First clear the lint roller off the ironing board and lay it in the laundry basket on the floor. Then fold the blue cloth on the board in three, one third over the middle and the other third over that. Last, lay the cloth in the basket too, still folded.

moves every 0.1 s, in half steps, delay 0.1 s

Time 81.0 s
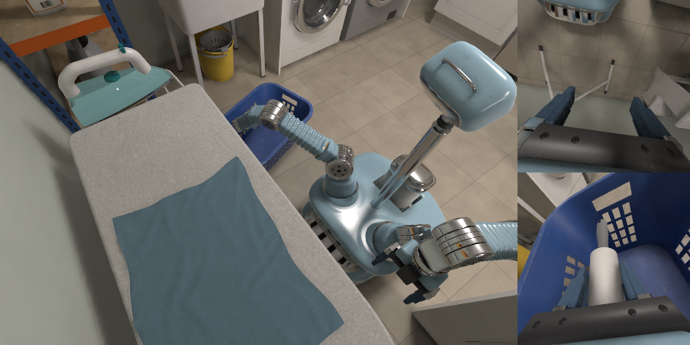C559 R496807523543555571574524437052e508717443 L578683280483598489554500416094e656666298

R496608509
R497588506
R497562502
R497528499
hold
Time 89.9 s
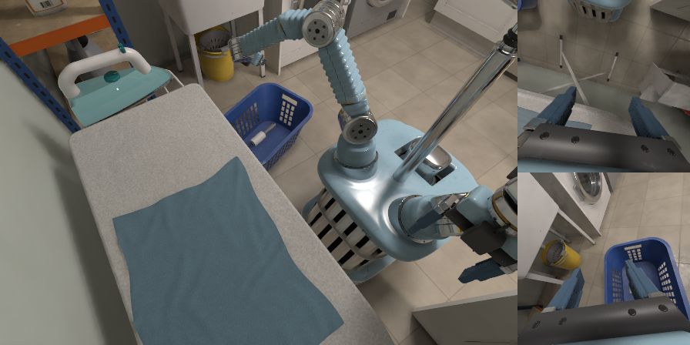C559 R492688506523566571577533445068e544611435 L572621282479597492563508423090e653603298

R473454472498518538500 L469500510510482510500
R474452473496518539500 L467498511510482510496
R473454472496518539500 L470498512509482509500
R476454470495518537500 L470498512509482509500
R479454471493520536503 L470498512509482509500
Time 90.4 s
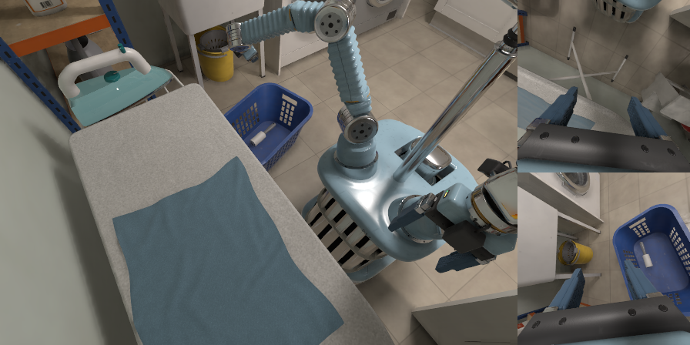C559 R485677499510573567553553434068e551608435 L564621285473596497574518435086e649602298

R481452470493520536497 L470498512511482508497
R481452470492518534500 L471498514511482508500
R480452468492518534500 L471498514511482508500
R482452469490520535500 L472498516511482508500
R484452468487520535500 L472500516511484508496
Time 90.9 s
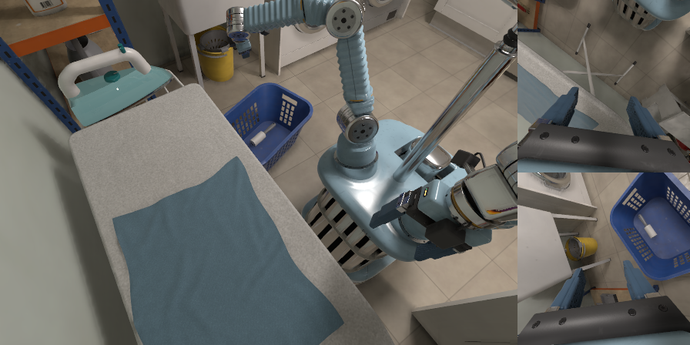C559 R480666491498579561523560424065e558606435 L556621288468595501582528449083e645602297

R485450465487520535500 L474500515511484508500
R487450464487518535503 L473498513513482507500
R488450463485520534500 L473498513513482507500
R488450463482520533495 L471498514513482507497
R489452465482520533500 L474498515513482507500
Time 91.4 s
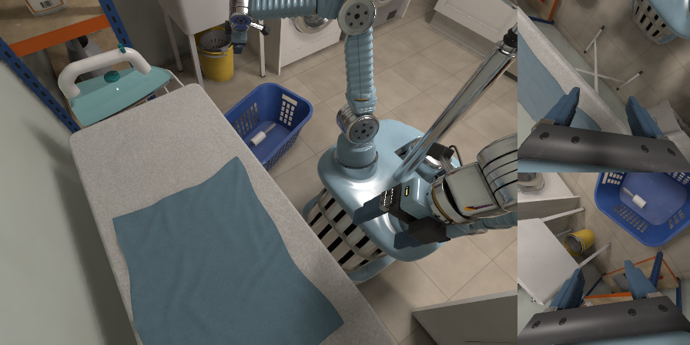C559 R476655483484583553493553415062e564604436 L548622292462593505586537466076e642602297

R490452466481518531500 L474496515513482507500
R491452464481518531500 L474496515512484505500
R489452465480520530500 L472496516512484505497
R488450463478520531500 L472496516512484505500
R490452462477518529503 L475496516513482507500
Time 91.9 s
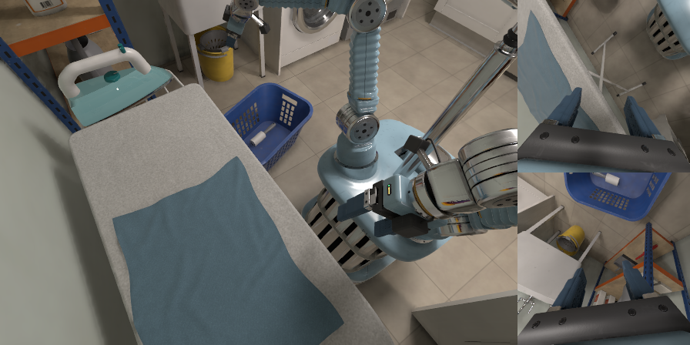C559 R473643474469585543466533412062e570603436 L541621296458590509589543483073e638602297

R492452461476518527500 L475496516515482506500
R492452457473518526495 L476496518514482504497
R491452455473518526500 L475496516514484504500
R491452455473518525500 L475496516514484504500
R491452452471518526500 L476498514514484504500
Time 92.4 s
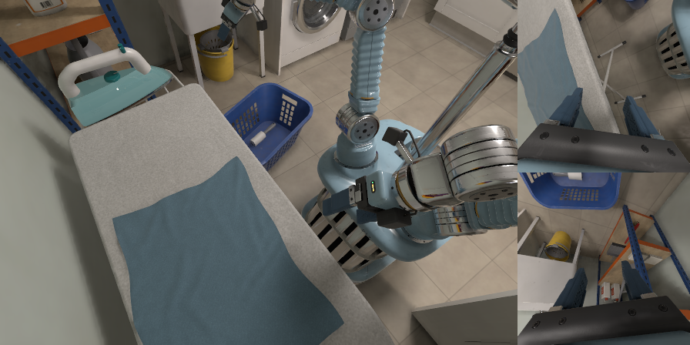C559 R470632464456584531448504415060e573603437 L534621300453588513588547501070e635602297

R492456454472516523500 L476496514514484504500
R496470468481510515500 L487496510
R499486487 L496496505504496503503
hold
L503498501500500500495
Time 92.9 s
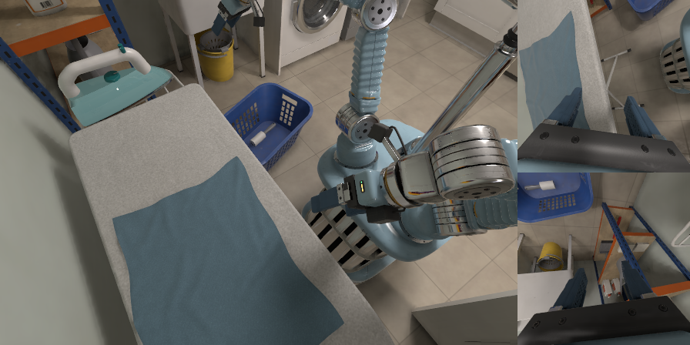C559 R469627457449583524442487420060e575603437 L531621302451586515587548511073e634602297

hold
hold
L503496498
hold
hold
hold
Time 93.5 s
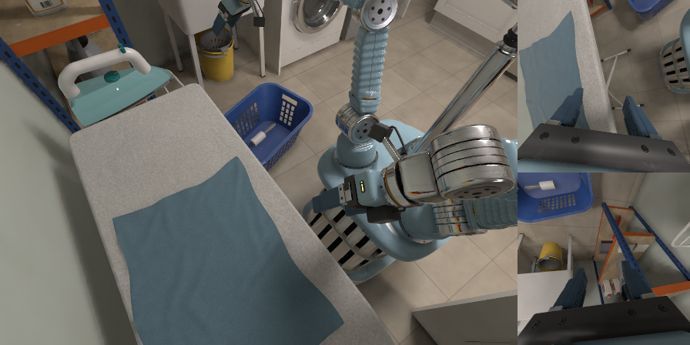C559 R469627457449583523442487420060e575603437 L531621302451586515587548511068e633602297

R498480480488506507503 L492498507505494502503
R495464459474512515500 L482496512511486503497
R492454445467516519497 L476496518515482503500
R489456444467516519494 L478496517515484503493
R486458442466516517500 L479496516515484503500
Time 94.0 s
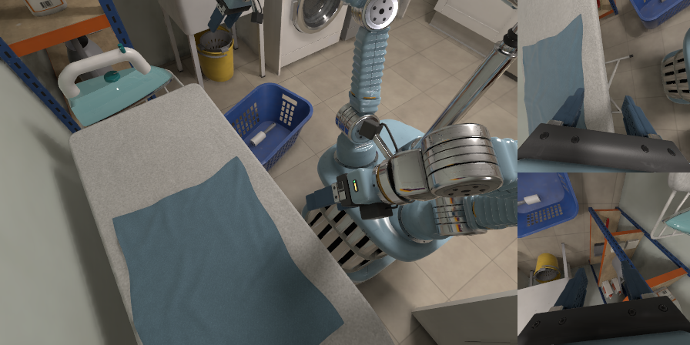C559 R467620448441580513437466430057e575603437 L526621305449584517585547524063e631602297

R484460438463514516500 L478496514514484504500
R483460434461514513500 L478496517515484503500
R484462431462512510500 L476496518515484503497
R481464426461512508500 L477494515515484503507
R479468425461512508497 L479492516514484501500
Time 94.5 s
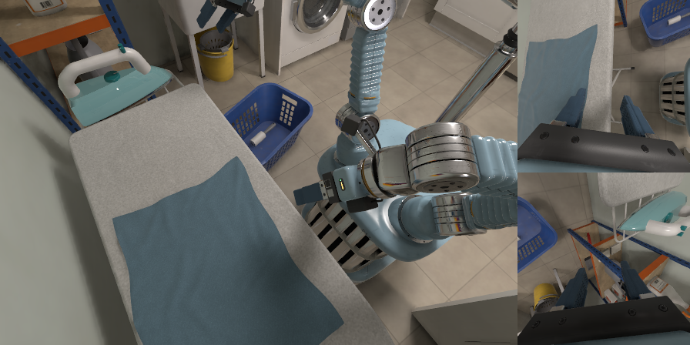C559 R462611432434575496435440453057e572603435 L520620309445581520580544541060e628602298

R478470420462512505507 L479494516514484501500
R476474417461512504500 L479496516514484501497
R475476411460510502500 L479496516515484503500
R475478406461510499500 L479494516515484503496
R475480402459510496500 L479494516515484503500
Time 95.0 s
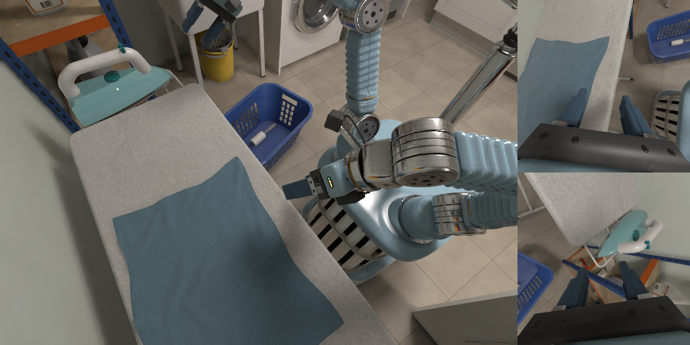C559 R455606411431569479433428483054e565603433 L515620313441578522572539557055e625602299

R475482397459510493497 L479494516517484502500
R475486395459508493507 L480494518517484502500
R476492392461508492500 L480494518516486500497
R477496394462508489500 L480494518514486501500
R478496391461508488500 L480494518517484502500
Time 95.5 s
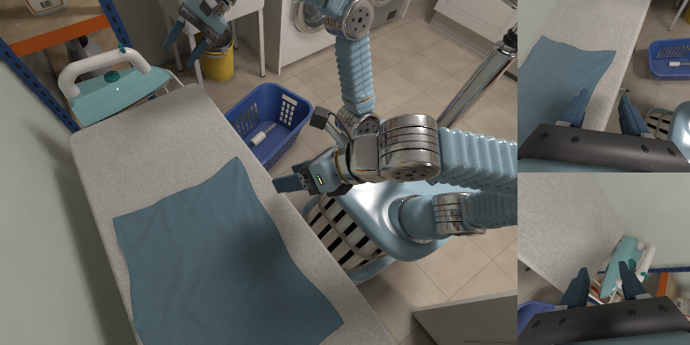C559 R448604386433564462428432512051e554604427 L509619317438574525564530571052e621602300

R481498389462508485500 L480494518517484502500
R482500386462506482496 L482494517516486500497
R484508385463506479500 L481494515516486500500
R487512386465508478500 L479494516516486500500
R492514388468508479500 L482494517517486502500
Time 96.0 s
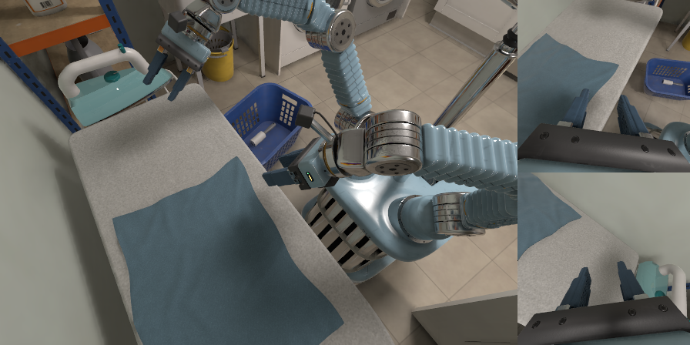C559 R443606358440560446420452536047e542608417 L503618321434571527554519582049e618602301

R494516387467506477500 L483492519517486502497
R497520389468506476500 L484492516517484502507
R501524387467506475503 L482494517516484500500
R505526390469508474500 L484494516516486500500
R507526393471508473496 L485494518516488500500
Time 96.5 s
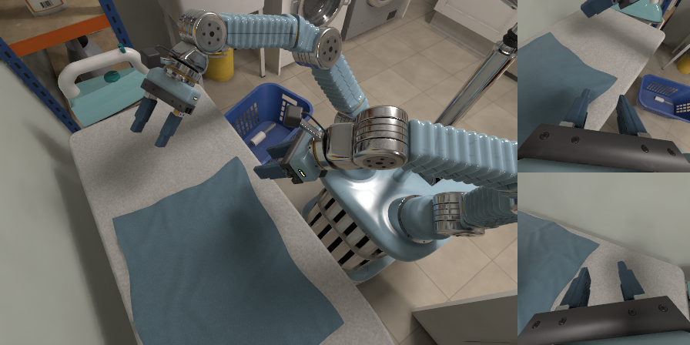C559 R441612330449555434416482551050e534612406 L499618326431567528543507590046e616603302

R508522413477506476500 L487492514514488501500
R508514436483504482500 L490494510510492501503
R506506467 L496494505505496502500
R504498486496500497500 L499496503503498501495
hold
